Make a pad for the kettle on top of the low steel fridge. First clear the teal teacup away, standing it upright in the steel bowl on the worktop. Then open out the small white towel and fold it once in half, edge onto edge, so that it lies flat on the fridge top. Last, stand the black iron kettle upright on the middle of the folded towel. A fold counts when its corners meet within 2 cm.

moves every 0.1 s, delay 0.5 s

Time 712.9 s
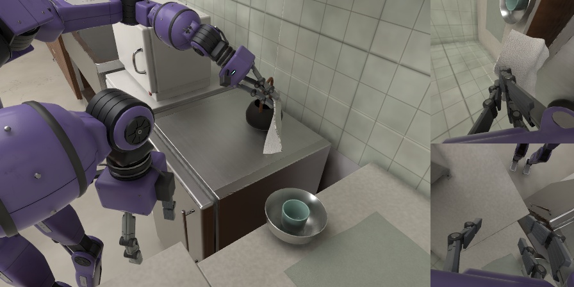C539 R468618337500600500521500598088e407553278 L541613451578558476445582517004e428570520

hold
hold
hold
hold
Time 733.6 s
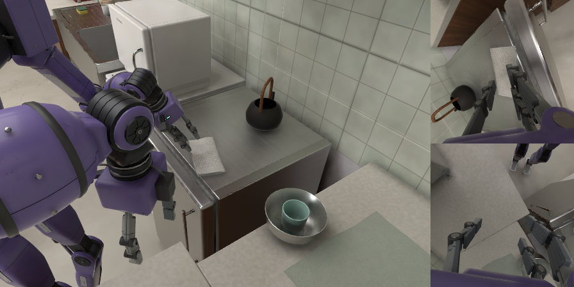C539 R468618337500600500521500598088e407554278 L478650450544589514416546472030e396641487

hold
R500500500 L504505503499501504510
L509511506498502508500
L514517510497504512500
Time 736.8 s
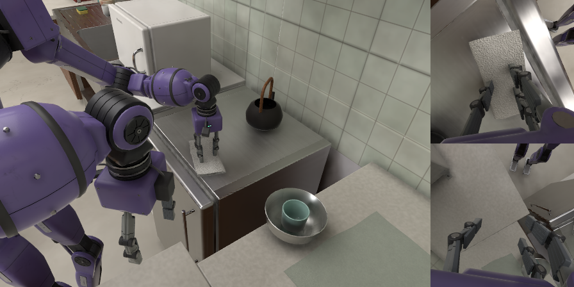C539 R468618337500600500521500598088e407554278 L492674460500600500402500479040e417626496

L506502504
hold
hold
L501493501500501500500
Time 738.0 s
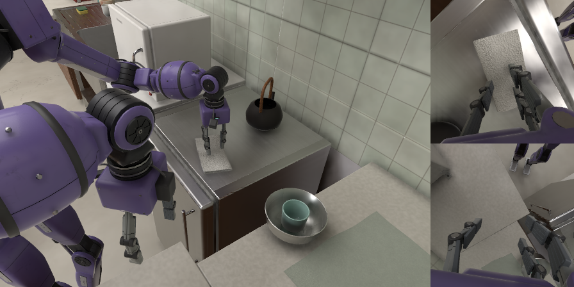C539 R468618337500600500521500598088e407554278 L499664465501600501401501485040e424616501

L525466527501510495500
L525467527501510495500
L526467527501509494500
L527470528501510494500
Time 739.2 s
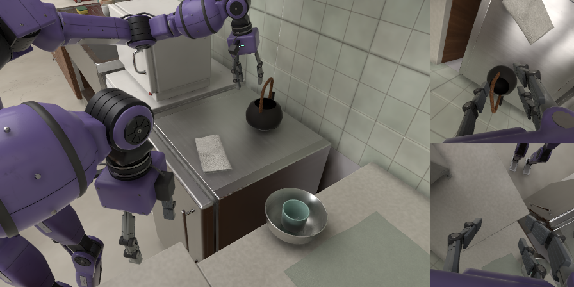C539 R468618337500600500521500598088e407554278 L532621500522598498407522529059e439583507

hold
hold
hold
L503508499
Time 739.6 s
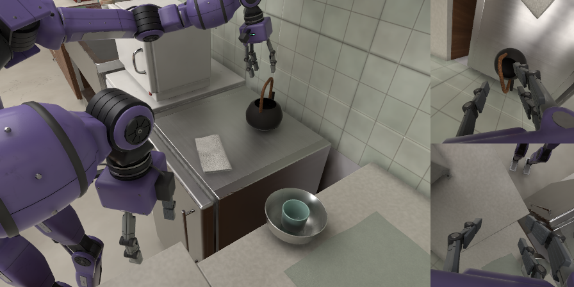C539 R468618337500600500521500598088e407554278 L544619513527596494413527540059e446576502

L505517498
L506525496500501501500
L507528496501501501460
L506525497501501500460
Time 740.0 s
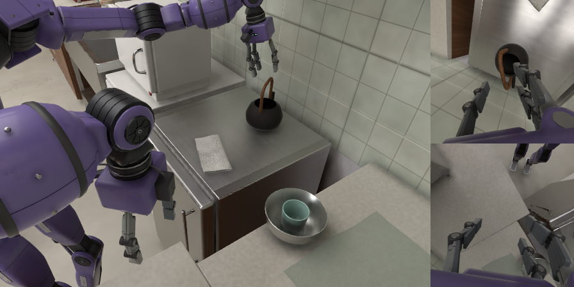C539 R468618337500600500521500598088e407554278 L544619513528596494413528541059e446576501

L504519497500500500460
L502510499
hold
L500500500500500500460
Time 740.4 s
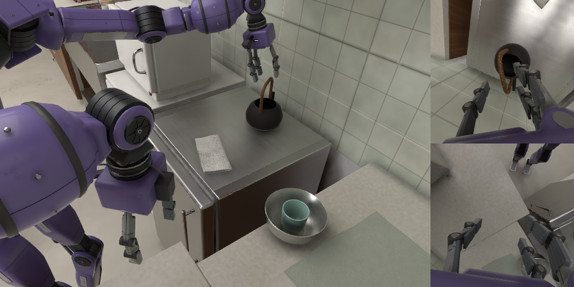C539 R468618337500600500521500598088e407554278 L546627512527596494413527541059e448578497

L500500500500500500460
hold
hold
L499491499
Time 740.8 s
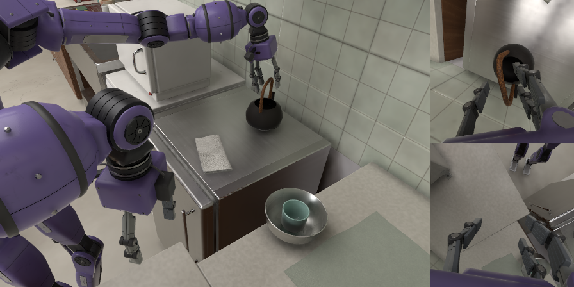C539 R468618337500600500521500598088e407554278 L548634511527596494413527542041e450580494

L497482497
L493472492
L485466487
L477473481e479507525
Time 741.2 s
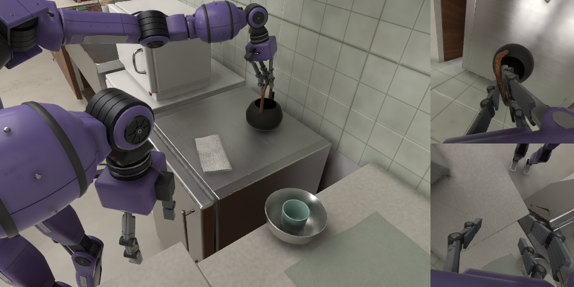C539 R468618337500600500521500598088e407554278 L548634511527596495413526542011e450580495

L472483476e476511525
L468493471500501500500e475515522
L467495470e476514519
L466497469e479512516
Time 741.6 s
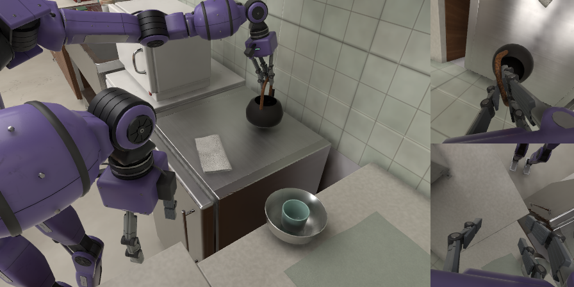C539 R468618337500600500521500598088e407554278 L546627509527596494413526541011e446581500

L466497469e481511513
L467496469e484509511
L467496469e485508509
L466497469e487508507
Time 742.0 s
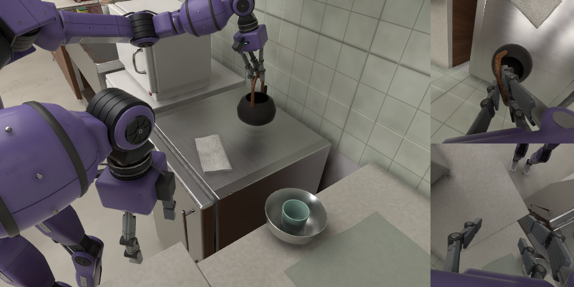C539 R468618337500600500521500598088e407554278 L533621498527596495413527542011e435587510

L467496469e489507505
L468499470e491508504
L470501472e491501506
L474507476e491496508
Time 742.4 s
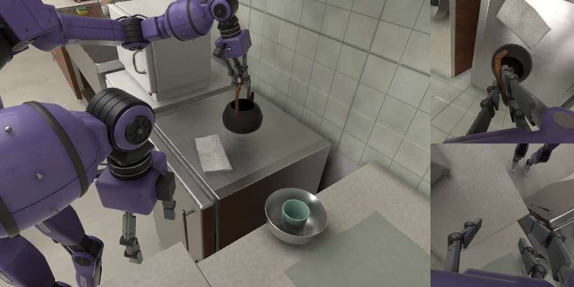C539 R468618337500600500521500598088e407554278 L519621484527596495413527542011e427592515

L480511482e492499506
L486515488e494506502
L492512492e495507500
L497505496e497503500
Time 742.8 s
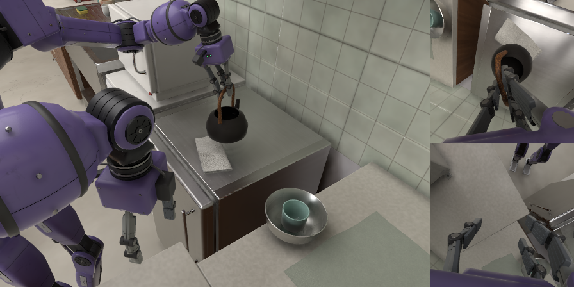C539 R468618337500600500521500598088e407554278 L504621471527596495413527542011e422594518

Le499500500
hold
hold
L499497500
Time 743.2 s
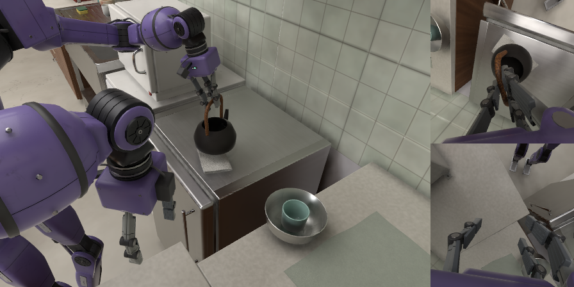C539 R468618337500600500521500598088e407554278 L496628464527596495413527542011e419596519

L497498499
L496499499
L497501499
L498502500
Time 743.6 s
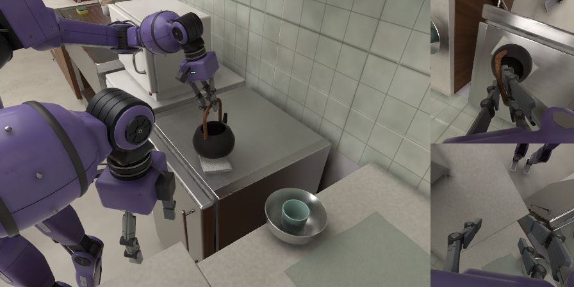C539 R468618337500600500521500598088e407554278 L496629463527596494413527542011e419596519

L498502500
L499502500
L499502499
L499502499
L499503500
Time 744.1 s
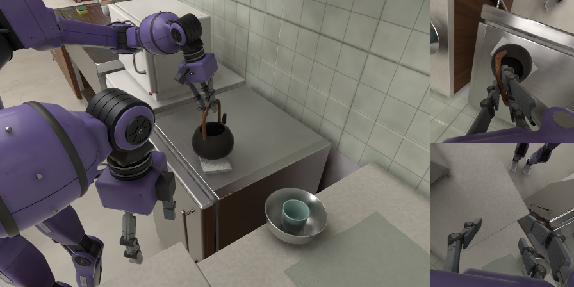C539 R468618337500600500521500598088e407554278 L495630463527596494413527542011e418597519

L499497500
hold
hold
L500498500
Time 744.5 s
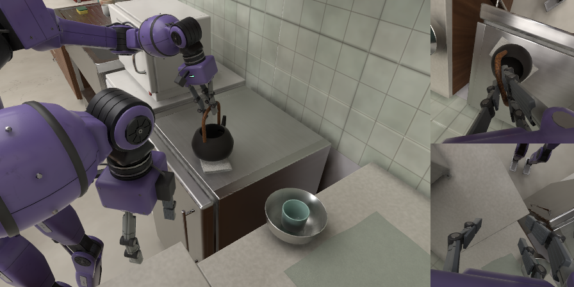C539 R468618337500600500521500598088e407554278 L495632463527596495413527542011e417597519

hold
hold
L500498500500500499540
L500502500500500500540
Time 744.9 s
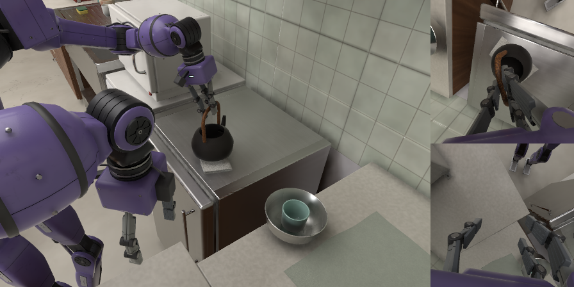C539 R468618337500600500521500598088e407554278 L495632463527596495413527542011e417597519

L500502500500500500540
L499501499500500500540
L499500500500500500540
L497493501500500500532
R500499500 L495483501
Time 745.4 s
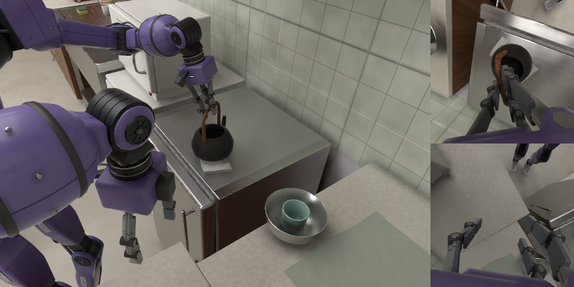C539 R468618337500600500521500598088e407554278 L495632463527596495413527542011e417598519

L492470501
L489461503e501473511
L483457504500500500500e497459517
L479456505e491451520
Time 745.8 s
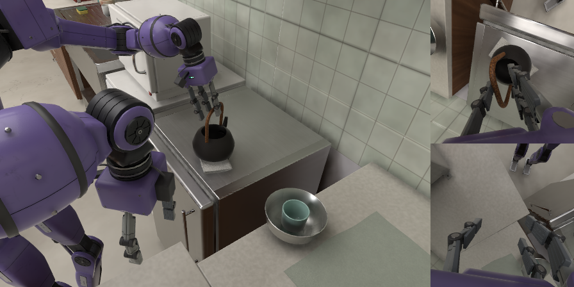C539 R468618337500600500521500598088e407554278 L495632463527596495413526542052e417597519

L476460505e488458517
L475465505e485463514
L480475504e485466512
L488483503e490477507
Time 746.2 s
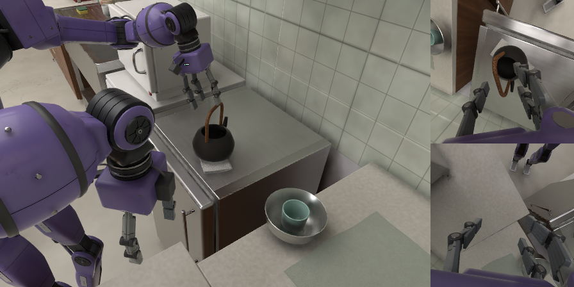C539 R468618337500600500521500598088e407554278 L489616464527596495413527542060e417586524

L494493502e495491503
hold
hold
hold
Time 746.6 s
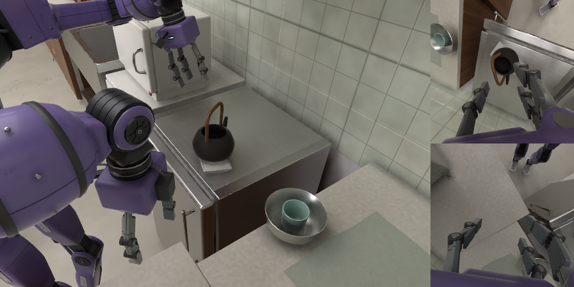C539 R468618337500600500521500598088e407554278 L480601466528596495413527542060e411568531

hold
hold
hold
hold
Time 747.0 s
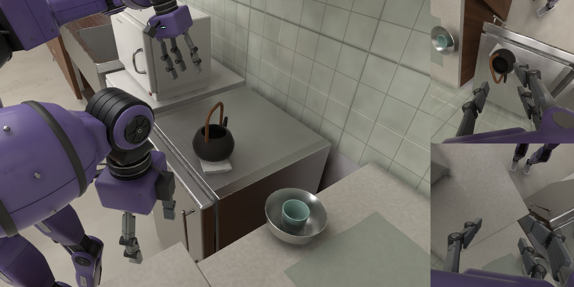C539 R468618337500600500521500598088e407554278 L478599466527596495413527542060e410566531

hold
hold
hold
hold
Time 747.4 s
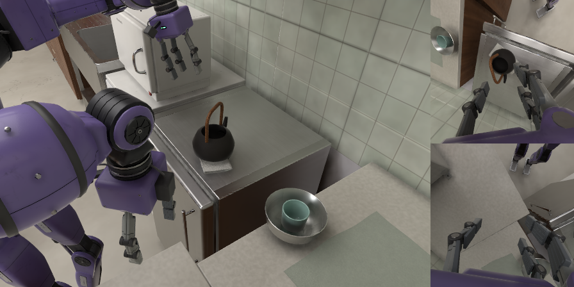C539 R468618337500600500521500598088e407554278 L478599466527596495413527542060e410566531

hold
hold
hold
hold
